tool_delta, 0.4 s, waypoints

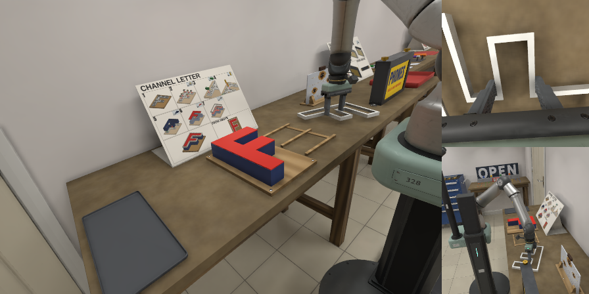R 452 336 906, 0 100 0, -96 0 -27, 58. Camera 1148, -6 44 89, 99 12 0

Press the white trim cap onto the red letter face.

R506522457500500487490
